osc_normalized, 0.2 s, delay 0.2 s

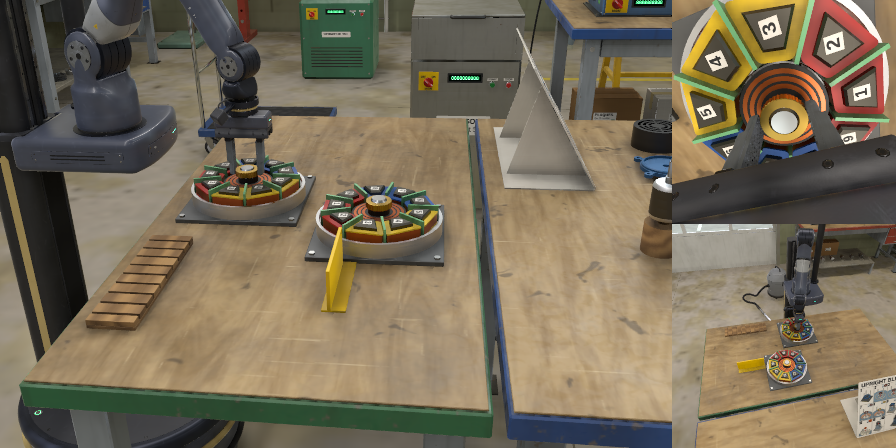R 408 -119 75, 0 -1 -100, -100 1 0, 48. Base. Camera 813 -1547 641, -14 89 -43, 99 14 -3

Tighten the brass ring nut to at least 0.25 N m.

[-0.004, -0.006, -0.001, 0.008, -0.002, -0.716, 0.23, 0.000, 0.000, 0.000]
